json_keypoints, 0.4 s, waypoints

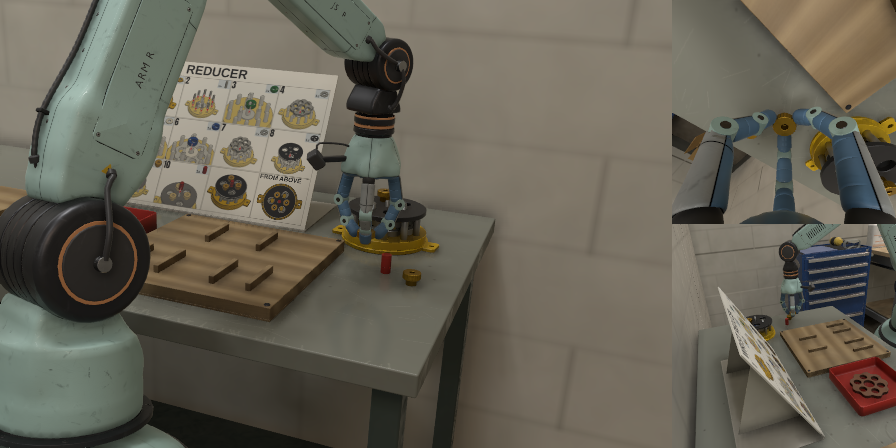R 322 -319 70, 0 0 -100, 99 -13 0, 23, tips 0 -19 146, 18 10 146, -16 10 146. Base. Camera -703 -244 409, 95 -3 -31, -1 -100 6
{"arm": {"points": [322.1, -318.8, 189.8, 301.0, -316.2, 69.8, 343.3, -321.6, 69.8], "thumb": [0.0, -18.6, 146.1], "index": [17.6, 10.0, 145.8], "middle": [-16.4, 10.1, 146.3]}, "base": [0.0, 0.0, 0.000]}

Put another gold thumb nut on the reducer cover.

{"arm": {"points": [376.7, -345.2, 216.4, 365.7, -353.7, 96.4, 387.1, -336.7, 96.3], "thumb": [0.0, -6.5, 140.2], "index": [2.5, 2.0, 137.8], "middle": [-1.3, 0.0, 137.2]}, "base": [-0.2, -0.1, 0.000]}
